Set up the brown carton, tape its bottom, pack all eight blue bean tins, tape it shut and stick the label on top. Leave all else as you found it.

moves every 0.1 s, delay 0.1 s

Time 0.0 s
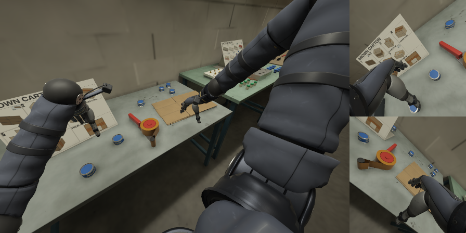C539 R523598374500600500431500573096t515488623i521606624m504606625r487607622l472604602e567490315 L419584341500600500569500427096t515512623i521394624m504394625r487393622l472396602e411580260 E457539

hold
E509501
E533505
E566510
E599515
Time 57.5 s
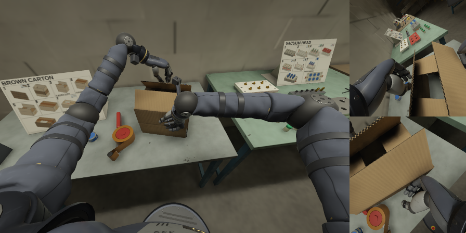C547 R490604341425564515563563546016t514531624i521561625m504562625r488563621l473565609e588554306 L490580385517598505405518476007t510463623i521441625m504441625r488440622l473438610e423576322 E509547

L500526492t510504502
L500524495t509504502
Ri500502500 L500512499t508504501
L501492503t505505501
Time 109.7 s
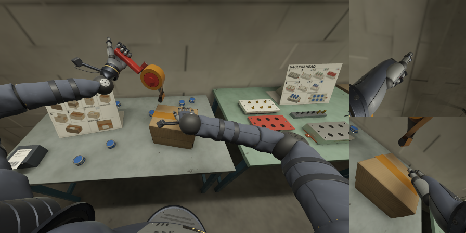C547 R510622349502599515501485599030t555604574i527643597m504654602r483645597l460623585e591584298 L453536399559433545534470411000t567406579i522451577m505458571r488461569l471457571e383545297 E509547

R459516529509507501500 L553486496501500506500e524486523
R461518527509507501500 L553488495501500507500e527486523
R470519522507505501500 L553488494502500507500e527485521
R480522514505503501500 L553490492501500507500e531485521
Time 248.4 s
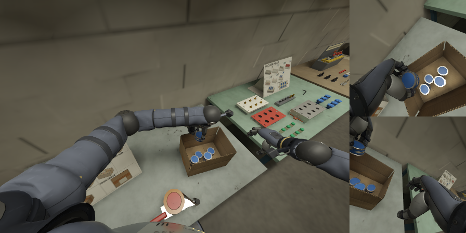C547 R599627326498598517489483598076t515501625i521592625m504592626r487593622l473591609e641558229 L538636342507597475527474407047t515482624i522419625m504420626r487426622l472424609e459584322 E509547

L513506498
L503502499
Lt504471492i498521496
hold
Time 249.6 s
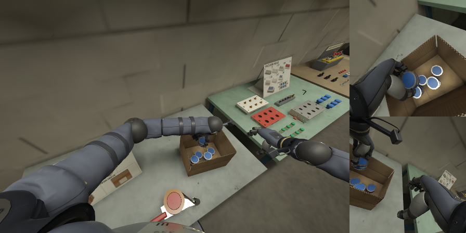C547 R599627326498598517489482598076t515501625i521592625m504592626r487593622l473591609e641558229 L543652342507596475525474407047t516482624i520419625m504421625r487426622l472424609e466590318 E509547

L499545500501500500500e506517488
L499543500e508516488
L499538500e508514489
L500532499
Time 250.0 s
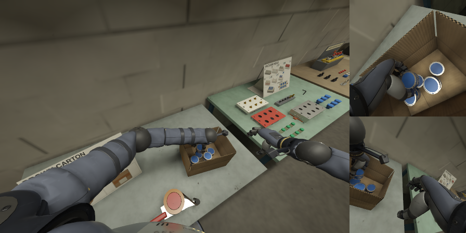C547 R599627326498598517489483598076t515501625i521592625m504592626r487593622l473591609e641558229 L542672343507597475525474407047t515482624i520419625m504421625r487426622l472424609e468597313 E509547

L500525500t501471492i499520497m501510498
L500521500
L500514500t500485497i500510499m501505499
L500507499t501500500i500501500m500501500
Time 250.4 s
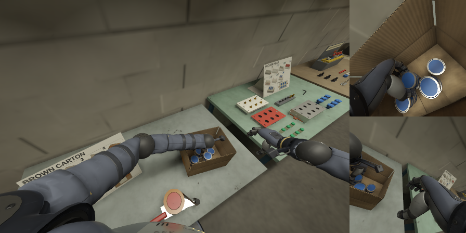C547 R599627326498598517489483598076t515501625i521592625m504592626r487593622l473591609e641558229 L542682342507597475525474407048t515482624i520419625m504420626r487426622l472424609e471602309 E509547

Lt501502500i500499500m500499500r500498500l500498500
L499500500t501502500i500497500m500497500r500497500l500497500
Lt500502500i500496500m500496500r500495500l500495500
Lt500509500i500492500m500492500r500488500l500489500
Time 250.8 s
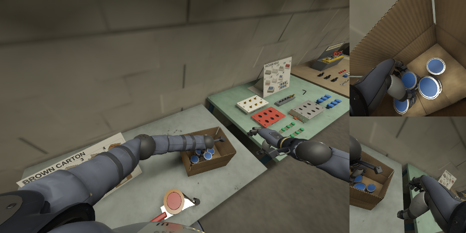C547 R599627326498598517489482598076t515501625i521592625m504592626r487593622l473591609e641558229 L542683342507597475525474407053t516486624i521416625m504418625r487424622l472422609e472602308 E509547

Li500494500m500495500l501493500
Lt500505500i500499500m500499500
Li500504500r500498500l500498500
L500493500l500499500
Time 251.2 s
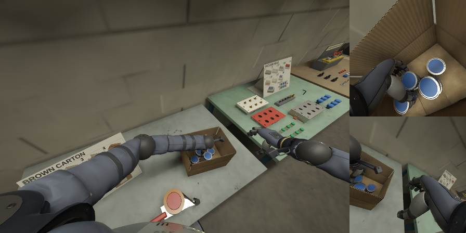C547 R599627326498598517489482598076t515501625i521592625m504592626r487593622l473591609e641558229 L542683343507597475525474407066t515493624i521411626m504413626r487413622l473414609e472602308 E509547

L500483500l500498500
L500470500
L500457500e489483516
L500449500e489479517
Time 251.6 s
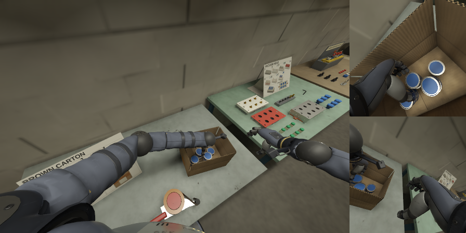C547 R599627326498598517489482598076t515501625i521592625m504592626r487593622l473591609e641558229 L543674342507597475525474407064t515493624i521414626m504414626r487413622l472411609e470600311 E509547

L499447500e491479515
L499448500e493479514
L499448500
L494453501499502500500t500506500i500493500m500493500r500494500l500495499
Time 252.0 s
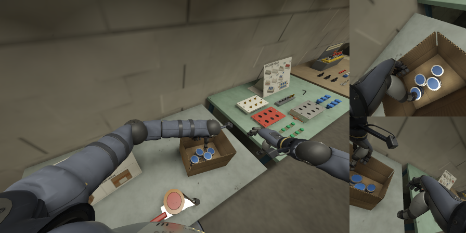C547 R599627326498598517489483598076t515501625i521592625m504592626r487593622l473591609e641558229 L542651342507597476525475407064t515493624i521414626m504414626r487413622l473411609e465592318 E509547

L485460502499505500500
L474470504500508500500
L463480505500511500500l500498499e459488509
L454488506499514501500e450489506
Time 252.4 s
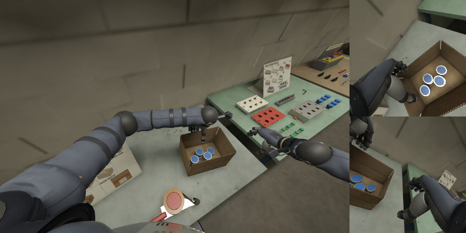C547 R599627326498598517489482598076t515501625i521592625m504592626r487593622l473591609e641558229 L534635344505597475517475405076t515498624i521408626m504408626r487407622l473408608e457585322 E509547

L450491507499515501500e445491502
L449492507499516500500e443492497
L449493507500516500500e444490493
L449493507500515500500
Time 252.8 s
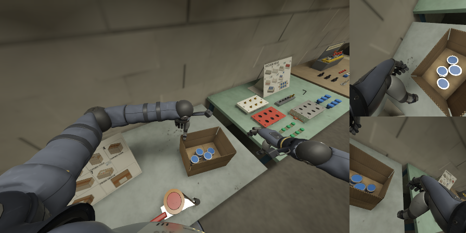C547 R599627326498598517489483598076t515501625i521592625m504592626r487593622l473591609e641558229 L513631347499597474495474404076t515499624i521408626m504407626r487407622l473409608e434581323 E509547

L449493507499515500500
L449492507499516500500
L448492507500516500500
L448492507500515500500
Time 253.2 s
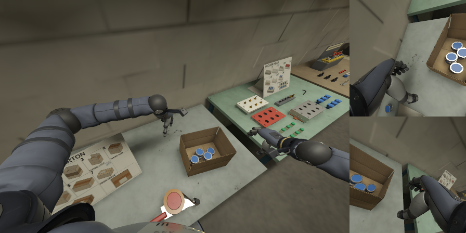C547 R599627326498598517489482598076t515501625i521592625m504592626r487593622l473591609e641558229 L490628350493597475472474407076t515499624i521408626m504407626r487407622l473409608e411576317 E509547

L449493507500515500500e459484475
L449493507500516500500
L449493507500516500500
L449494507499515500500
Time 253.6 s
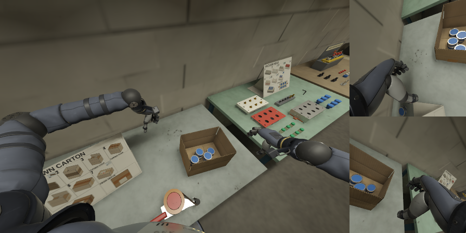C547 R599627326498598517489482598076t515501625i521592625m504592626r487593622l473591609e641558229 L468625353487597478452475416076t515499624i521408626m504407626r487407622l473409608e393570306 E509547

L449495507500515500500
L450498507500515501500
L452503507500515501500
L454508506500514500500
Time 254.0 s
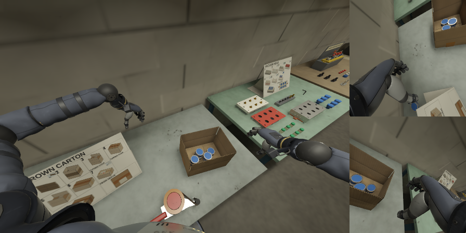C547 R599627326498598517489482598076t515501625i521592625m504592626r487593622l473591609e642558229 L444624357482597481432474431076t515499624i521408626m504407626r487407622l473409608e380565293 E509547

L455513506500514500500
L456518506500514500500
L457523506500513500500
L459527505500512500500
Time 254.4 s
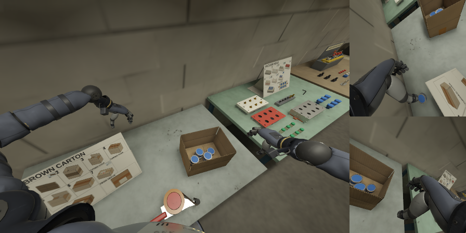C547 R599627326498598517489482598076t515501625i521592625m504592626r487593622l473591609e641558229 L427630359479597485421474444076t515499624i521408626m504407626r487407622l473409608e377565288 E509547

L460532505500512501500e500504498
L461534505500512501500e503506503
L461534506500512500500
L466531504500511500500
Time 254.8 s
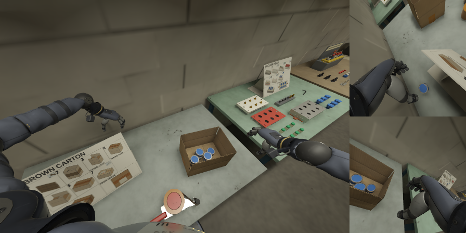C547 R599627326498598518489482598076t515501625i521592625m504592626r487593622l473591609e641558229 L409644361477597488413474459076t515499624i521408626m504407626r487407622l473409608e377568287 E509547

L473524503501509500500
L484515502501506501500
L493507500
L499501500
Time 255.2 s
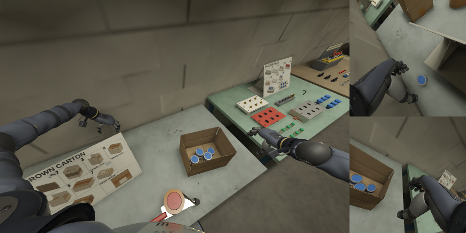C547 R599627326498598517489483598076t515501625i521592625m504592626r487593622l473591609e642558229 L399653362476597491409474469076t515499624i521408626m504407626r487407622l473409608e380572289 E509547

hold
hold
L500508500
L500518500
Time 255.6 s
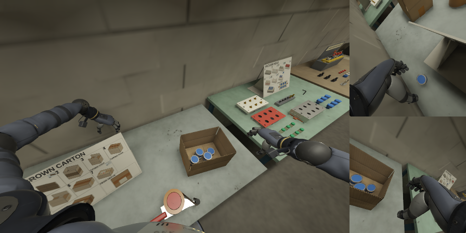C547 R599627326498598517489482598076t515501625i521592625m504592626r487593622l473591609e641558229 L399653363475596491409474469076t515499624i521408626m504407626r487407622l473409608e380572290 E509547

L501530500
L500538500
L501541500
L500539500
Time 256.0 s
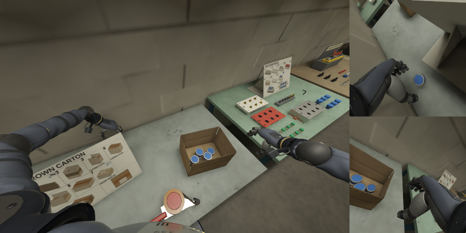C547 R599627326498598517489482598076t515501625i521592625m504592626r487593622l473591609e641558229 L399667363475596491409474469076t515499624i521408626m504407626r487407622l473409608e383578292 E509547

L500536500e516518509
L500533499e516516509
L500528500
L500526499
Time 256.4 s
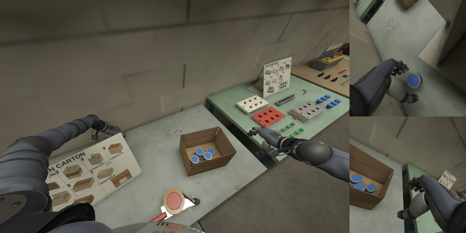C547 R599627326498598517489482598076t515501625i521592625m504592626r487593622l473591609e641558229 L399682362475596491409474469076t515499624i521408626m504407626r487407622l473409608e391587296 E509547

L500525500
L500524500t500495500i500503500m500504500r500503500l499505501
L501515501t500488500i500511500m500512500r500511500l499512501
L500506500500500500500t500488500i500511500m500512500
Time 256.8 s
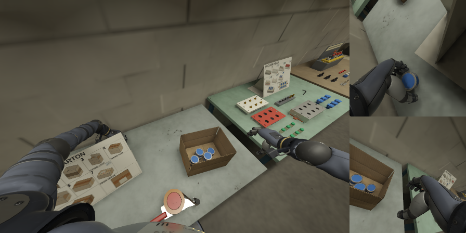C547 R599627326498598517489482598076t515501625i521592625m504592626r487593622l473591609e641558229 L400692363476597491409474469071t515496624i521410626m504410625r487409622l473413610e399594299 E509547

Lt500489500i500512500m500512500r500511499l500506499
L498501499t500490500i500511500m500505500r500510500l500500499
Lt500502500i500505500m500500499r500505500l500503500
Lt501486498i500506499m500504499r500503500l500502500
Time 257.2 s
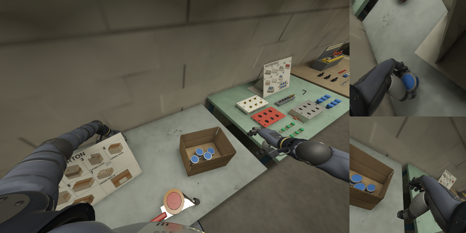C547 R599627326498598517489482598076t515501625i521592625m504592626r487593622l473591609e641558229 L399693363476597491409474469051t515487625i521421626m504421626r487424622l472421609e401595300 E509547

Lt502470494i500513498m500509498
Lt504457487i499520496m500512498
L501499500i499521495m500512497
L501492500t504459486i499525494m501516496r500504500l500503500
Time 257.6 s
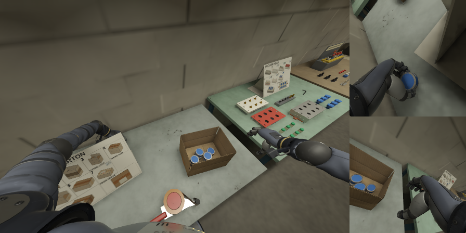C547 R599627326498598517489482598076t515501625i521592625m504592626r487593622l473591609e641558229 L399693363476597491409474469048t516483624i521421625m503420625r487425622l472423610e400595300 E509547

L500482500t503461487m501517496
L499469501t503463488l500503500
L500459500t502466489i499524495m501516496
L500453500t502469492i499522496m501515497e473469489
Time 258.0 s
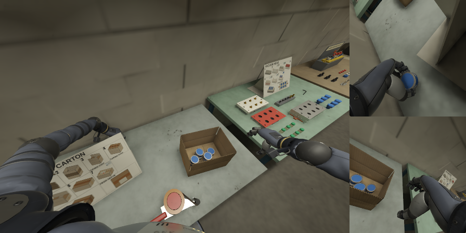C547 R599627326498598517489483598076t515501625i521592625m504592626r487593622l473591609e642558229 L399683363475596491409474469047t516482624i521420625m503420626r487429622l472426610e394590297 E509547

L500452499t501472493i499520497m501514497e477470490
L501451500t501474494i499519497m501513497e481472490
L503451500500499499500t501475494i499518497
L508453498501498498500t501476495i499517497m501512497
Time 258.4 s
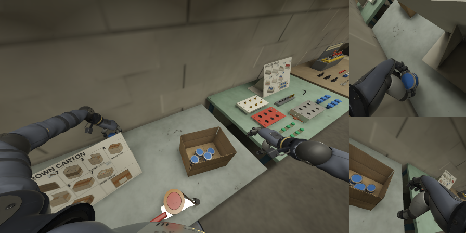C547 R599627326498598517489482598076t515501625i521592625m504592626r487593622l473591609e641558229 L400662363475597492409474468048t515483624i522420626m504420626r487429622l472427610e383577292 E509547

L513454498501498496500t501477495i499516497
L519456497502497495500t501475494i499517497
L525458496502495493500t502473494i499517497m501512497
L528460495503495492500t502471493i499518497m501513497
